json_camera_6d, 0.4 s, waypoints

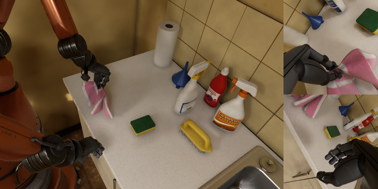R -169 194 660, -8 68 73, 65 -52 55, 27, tips 13 19 105, 18 59 105, 3 59 105, -11 59 102. L -164 -35 845, -20 72 67, -83 24 -50, 0, tips 13 -31 105, 18 -43 106, 7 -43 106, -11 -38 102. Camera 768, 8 -68 -73
{"right": {"position": [-0.169, 0.194, 0.660], "rotation": [-0.757, -0.519, 0.397, 0.648, -0.522, 0.554], "gripper": 0.027, "thumb": [0.013, 0.019, 0.105], "index": [0.018, 0.059, 0.105], "middle": [0.003, 0.059, 0.105], "ring": [-0.011, 0.059, 0.102]}, "left": {"position": [-0.164, -0.035, 0.845], "rotation": [0.523, 0.651, -0.550, -0.829, 0.240, -0.504], "gripper": 0.000, "thumb": [0.013, -0.031, 0.105], "index": [0.018, -0.043, 0.106], "middle": [0.007, -0.043, 0.106], "ring": [-0.011, -0.038, 0.102]}}

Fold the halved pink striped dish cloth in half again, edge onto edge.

{"right": {"position": [-0.169, 0.193, 0.660], "rotation": [-0.757, -0.519, 0.397, 0.648, -0.522, 0.554], "gripper": 0.027, "thumb": [0.012, 0.019, 0.104], "index": [0.018, 0.060, 0.105], "middle": [0.003, 0.059, 0.105], "ring": [-0.011, 0.059, 0.102]}, "left": {"position": [-0.211, -0.018, 0.824], "rotation": [0.523, 0.655, -0.546, -0.770, 0.087, -0.633], "gripper": 0.000, "thumb": [0.016, -0.062, 0.089], "index": [0.015, -0.024, 0.096], "middle": [0.004, -0.034, 0.101], "ring": [-0.011, -0.039, 0.102]}}
